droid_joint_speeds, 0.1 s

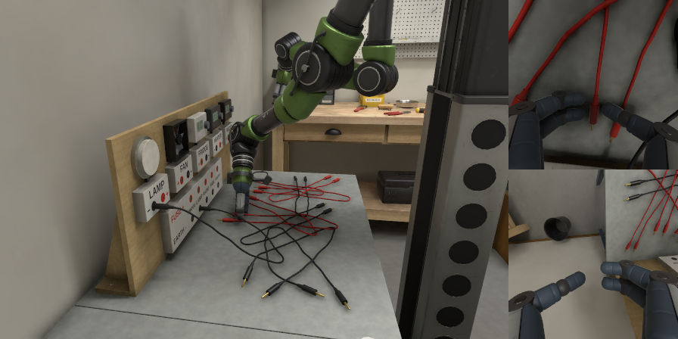R joints 33 -9 122 -27 -81 -122, 382 -460 1054, 20 0 -98, 0 100 0, 19, tips 0 -19 129, 12 18 131, -12 18 131. L joints -40 23 38 -28 -93 -33, 434 4 800, 5 4 -100, -16 99 3, 20, tips 0 19 129, 12 -18 130, -12 -18 130. Torso joints 809. Base. Camera 225 874 1252, 18 -93 -33, -98 -18 -2

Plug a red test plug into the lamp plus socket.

[0.00, 0.00, 0.01, 0.00, 0.00, 0.00, 0.84, 0.000, 0.000, 0.000, 0.000, 0.000, 0.000, 0.000, 0.000, 0.000, 0.00, -0.01, 0.01, 0.00, -0.01, 0.00, 0.89, 0.000, -0.025, -0.015, 0.000, 0.027, -0.014, 0.000, 0.021, -0.006, 0.000, 0.000, 0.000, 0.00]
